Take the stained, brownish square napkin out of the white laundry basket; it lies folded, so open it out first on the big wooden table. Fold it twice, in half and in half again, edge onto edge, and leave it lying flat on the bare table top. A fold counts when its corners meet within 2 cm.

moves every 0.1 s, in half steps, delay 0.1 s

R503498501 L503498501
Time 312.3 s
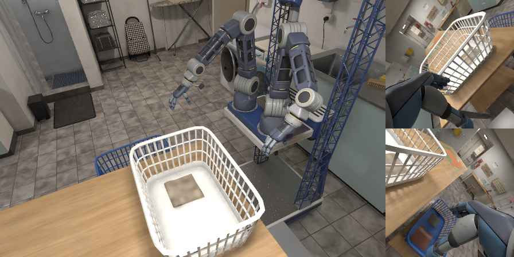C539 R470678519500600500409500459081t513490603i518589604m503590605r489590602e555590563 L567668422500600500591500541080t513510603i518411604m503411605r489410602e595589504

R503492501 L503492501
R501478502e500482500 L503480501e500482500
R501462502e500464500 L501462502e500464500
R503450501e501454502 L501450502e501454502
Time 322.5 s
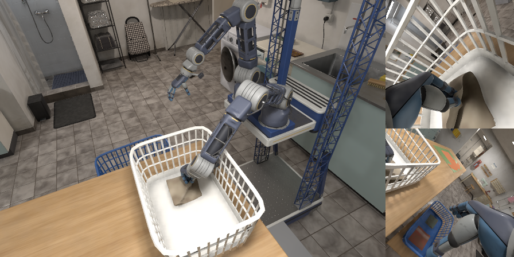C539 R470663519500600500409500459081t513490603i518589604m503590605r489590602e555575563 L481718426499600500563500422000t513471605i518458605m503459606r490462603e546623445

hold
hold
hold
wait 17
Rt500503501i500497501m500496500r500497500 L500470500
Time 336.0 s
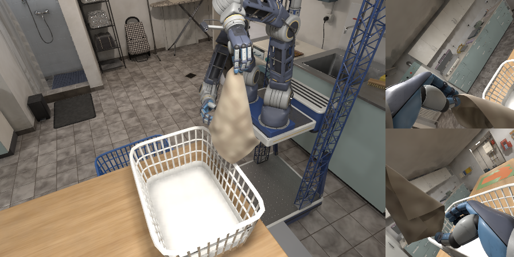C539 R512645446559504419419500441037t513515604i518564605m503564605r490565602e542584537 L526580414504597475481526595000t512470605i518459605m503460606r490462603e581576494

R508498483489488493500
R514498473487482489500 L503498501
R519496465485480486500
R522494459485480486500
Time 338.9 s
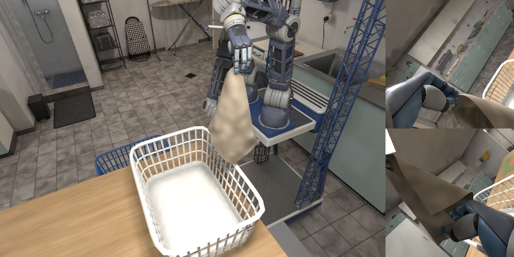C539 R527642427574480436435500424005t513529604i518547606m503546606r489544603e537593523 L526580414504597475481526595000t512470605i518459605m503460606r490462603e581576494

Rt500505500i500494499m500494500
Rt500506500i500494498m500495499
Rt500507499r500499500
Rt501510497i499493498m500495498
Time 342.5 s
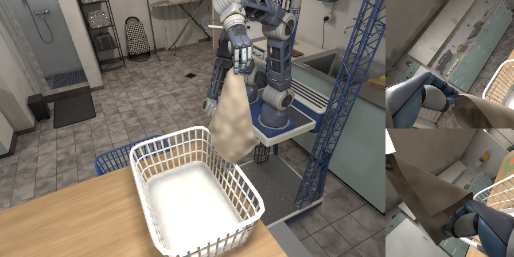C539 R527642427574480436435500424000t511531606i514541605m502540606r489538602e537593523 L526580414504597475481525595000t512470605i518458605m503460606r490462603e578576498

Le491502508
hold
Le487502510
hold
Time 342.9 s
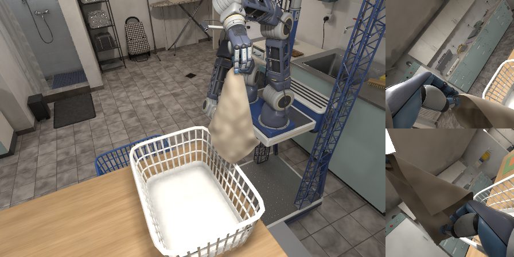C539 R527642427574480436435500424000t511531606i514541605m502540606r489538602e537593523 L525580414504597475481525595000t512470605i518458605m503460606r490462603e577576500

R503496505501500502500 Le490500511
R508492514505504509500 L510498501
R513486525512506516500 L513496502
R516478535520508521500 L521496499
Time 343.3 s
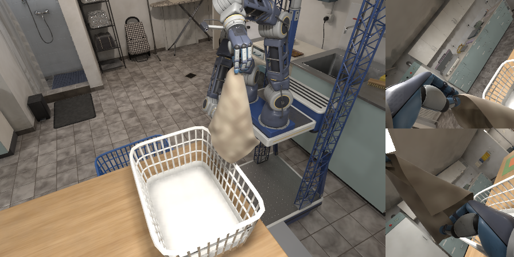C539 R527641428574483435434499425000t511531606i514541605m502540606r489538602e539592524 L526580414504597475481525595000t512470605i518458605m503460606r490462603e575576502

R518472541524508525500 L523496500
R519470542526508527500 L525496499499502498500
R518468541526510527500 L525498499
R517464539527510526500 L527498498
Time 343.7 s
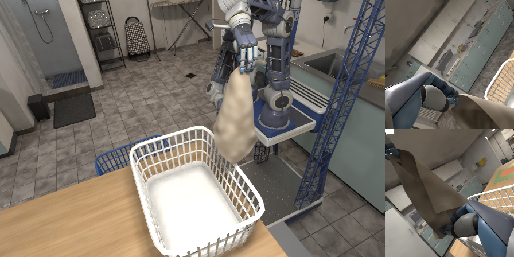C539 R531637436571507430430500429000t511531606i514541605m502540606r489538602e548582538 L530580414505597475482526595000t512470605i518458605m503460606r490462603e579576502

R516462537527508526500 L527498498
R511462538527508526500 L527498498500502500500
R508460537528508523500 L527500498
R506458534527506521500 L527500498500502500500
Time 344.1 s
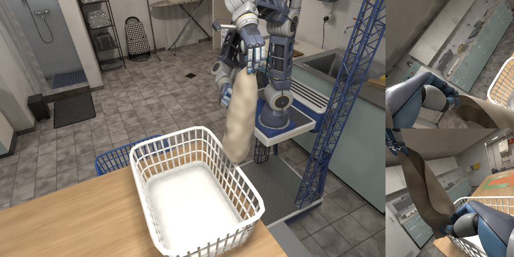C539 R533630444563534430425500434000t511531606i514541605m502540606r489538602e558576555 L535580413505597475483526595000t512470605i518458605m503460606r490462603e584575502

R505456532524506520500 L527502498500502500500
R504456530522506517500 L527504498500504500500
R505454527519506516500 L525504499
R504456526518506515500 L522504498500504500500
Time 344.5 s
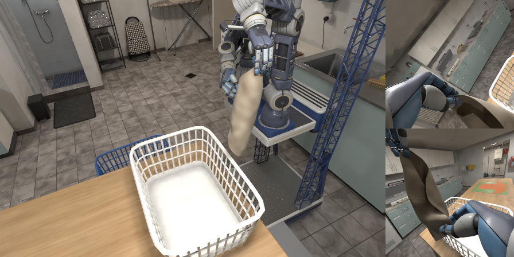C539 R533623450554552434422500437000t511531606i514541605m502540606r489538602e565574567 L540580412505597475484526595000t512470605i518458605m503460606r490462603e589574502

R502454527521506515500e530500522 L524508497500504500500
R502450529526506517500 L528512497498504501500
R501448532530508522500 L530514496498506501500
R503452528530508522500 L528516497500506500500
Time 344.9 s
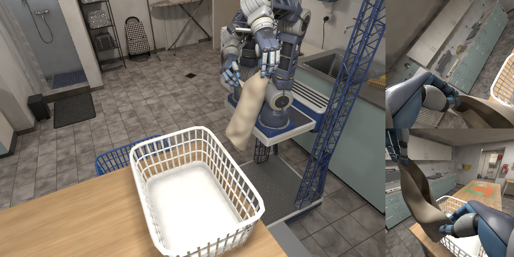C539 R533612456543569442420501441000t511531606i514541605m502540606r489538602e570574572 L545583411504597474487526596000t512470605i518458605m503460606r490462603e595574503

R502462522531510521500 L528520497500506500500
R502474515532510522500 L526524496500508500500
R501486509531508524500 L523530495500508500500
R503494505530508522500 L520540498500510500500
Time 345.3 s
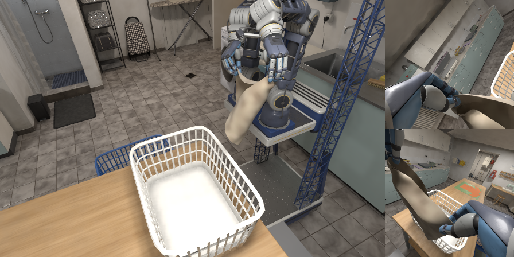C539 R533605462527587458416500446000t511531606i514541605m502540606r489538602e573574572 L551587410502596474492526596000t512470605i518458605m503460606r490462603e603575503

R501500502529508520500 L518550499500510500500e543508497
R503502501526506519500 L516552500501508502500
R502506499521506515500 L512548500501508502500
R503506501516504511500 L509540499500506500500
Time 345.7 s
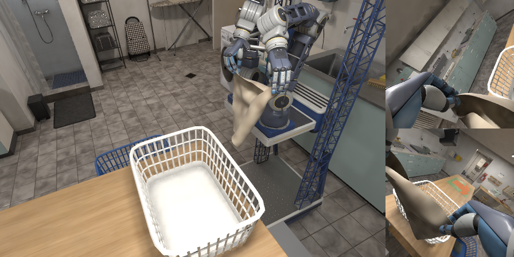C539 R532605462511596476413498451000t512531606i514541605m502540606r489538602e569574566 L554598409500597474499526597000t512470605i518458605m503460606r490462603e612576503

R501506502512502509500 L507530500500506500500
R503504501509502506500 L505518501
R503502501 L504510502500502500500
hold
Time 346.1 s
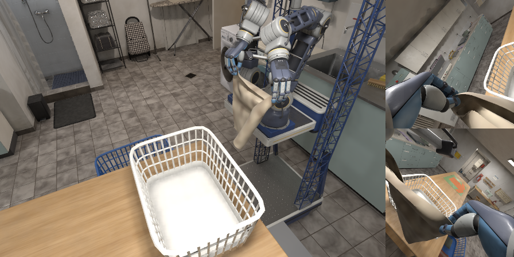C539 R532606462504599485412496452000t512531606i514541605m502540606r489538602e567574563 L555604408499597474503526597000t512470605i518458605m503460606r490462603e615577504

hold
hold
L503498501
hold
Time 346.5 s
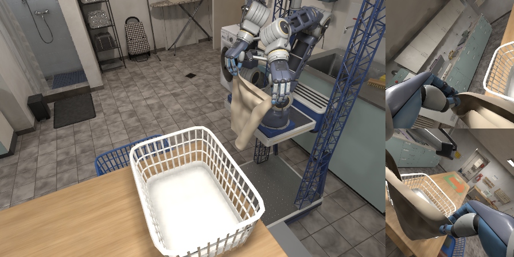C539 R532607462504599486412496453000t512531606i514541605m502540606r489538602e566574563 L555605409499597474503526597000t512470605i518458605m503460606r490462603e615577504

hold
hold
hold
hold
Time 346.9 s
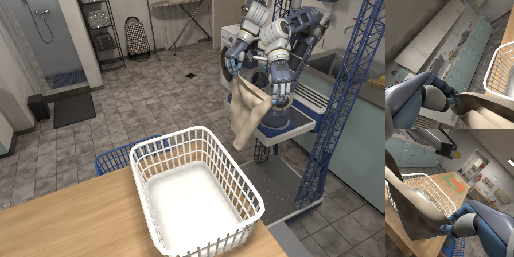C539 R532607462504599486412496453000t512531606i514541605m502540606r489538602e566574563 L555605408499597474503526597000t512470605i518458605m503460606r490462603e615577504

hold
hold
hold
hold
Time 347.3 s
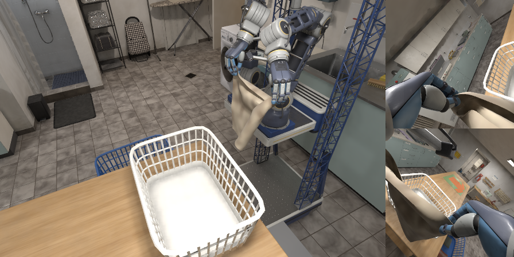C539 R532607462504599486412496453000t512531606i514541605m502540606r489538602e566574563 L555605408499597474503526597000t512470605i518458605m503460606r490462603e615577504

hold
hold
hold
hold
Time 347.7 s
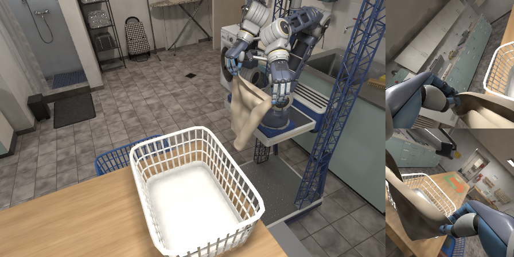C539 R532607462504599486412496453000t512531606i514541605m502540606r489538602e566574563 L555605408499597474503526597000t512470605i518458605m503460606r490462603e615577504

hold
hold
hold
hold
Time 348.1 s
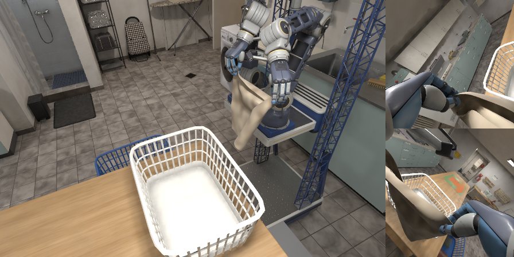C539 R532607462504599486412496453000t512531606i514541605m502540606r489538602e566574563 L555605408499597474503526597000t512470605i518458605m503460606r490462603e615577504

hold
R503502501501500502500 L503502501501494506500
R504506502 L504506502505486511500
R504510502502500503500 L505512501508478516500
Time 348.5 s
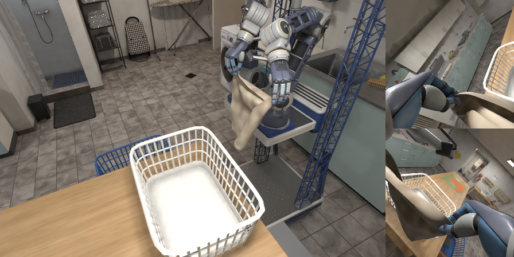C539 R532607462503599486412496453000t512531606i514541605m502540606r489538602e566574563 L555606408498597475501525597000t512470605i518458605m503460606r490462603e615577504

R502512503 L507514500510474520500
R504514502501500502500 L507514500511472522500
R505514504504500502500 L507514500512472523500
R505514504 L507514500511472522500
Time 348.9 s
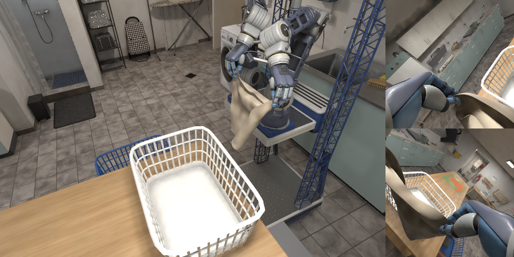C539 R532610463502599487412495453000t512531606i514541605m502540606r489538602e567574563 L556609408489597480481518597000t512470605i518458605m503460606r490462603e612576505

R504514502502500503500 L505514501511472522500
R502514503 L505514501511474522500
R504514502501500502500 L508516502511474522500
R503512505502502503500 L508516502511472522500
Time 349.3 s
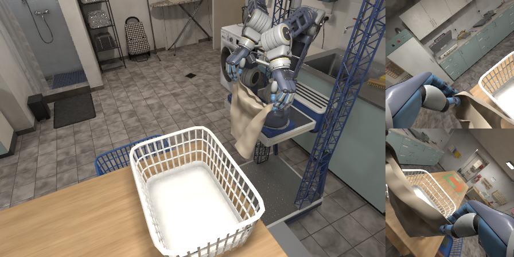C539 R533613463500599489412494452000t512531606i514541605m502540606r489538602e567574563 L556612408476596485459505591000t512470605i518458605m503460606r490462603e609575505

R505512504 L507514503511472522500
R504514502501500502500 L505514501509472523500
R504514502504500502500 L507516500509472523500
R504514502 L508516502511472522500
